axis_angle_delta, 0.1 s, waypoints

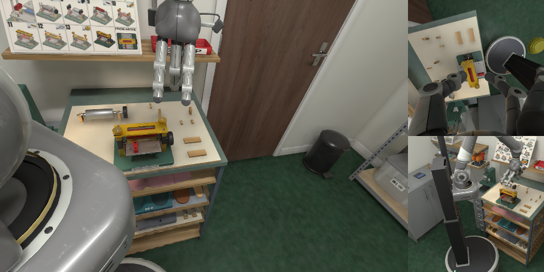R 489 71 1127, -1 -1 -100, -88 -48 1, 39, tips 0 -32 176, 30 125 157, 0 30 178, -30 125 157. Base. Camera 65 -191 1374, 70 26 -66, 45 -88 13

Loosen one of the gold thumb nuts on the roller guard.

position: 1.2 2.7 -2.0; rotation: 0.03 -0.05 -1.00 12.5; gripper: 3.9; thumb: 0.0 0.0 0.0; index: 0.0 0.0 0.0; middle: 0.0 0.0 0.0; ring: 0.0 0.0 0.0
base: 0.1 0.0 0.0
